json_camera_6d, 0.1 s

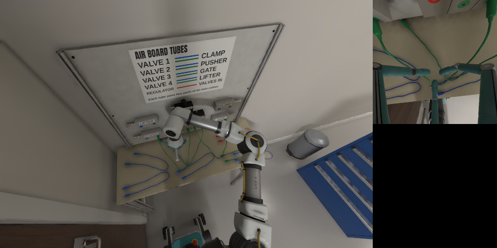R -60 174 843, -1 55 83, 93 31 -20, 23, tips 0 -18 167, 15 9 167, -16 9 168. Base. Head -16 53. Camera 867, 0 -59 -80
{"arm": {"position": [-0.060, 0.174, 0.843], "rotation": [0.371, -0.771, 0.517, 0.929, 0.313, -0.199], "gripper": 0.023, "thumb": [0.000, -0.018, 0.167], "index": [0.015, 0.009, 0.167], "middle": [-0.016, 0.009, 0.168]}, "base": [0.000, 0.000, 0.000], "head": [-0.287, 0.930]}

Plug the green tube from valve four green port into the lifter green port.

{"arm": {"position": [-0.062, 0.183, 0.863], "rotation": [0.372, -0.772, 0.515, 0.928, 0.315, -0.197], "gripper": 0.023, "thumb": [0.000, -0.018, 0.168], "index": [0.015, 0.009, 0.168], "middle": [-0.016, 0.009, 0.168]}, "base": [0.000, 0.000, 0.000], "head": [-0.288, 0.931]}
